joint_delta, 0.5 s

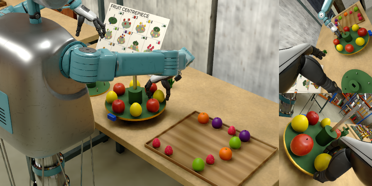R joints 81 20 -104 49 133 -69 -98, 513 -127 938, 0 0 -100, -37 93 0, 63, tips 15 8 124, 21 86 125, 4 86 125. L joints 63 58 -44 108 90 -77 -15, 459 240 1142, 0 0 -100, -53 85 0, 96, tips 15 12 123, 21 -106 124, 4 -106 125. Torso joints 405. Base. Camera -697 -1176 1897, 62 60 -51, 69 -73 -2

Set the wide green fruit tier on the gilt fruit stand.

R552553513598486492566501t500500500i500500500m500500500 L457519491527447550557478t500484501i500517501m500517500 B500500500
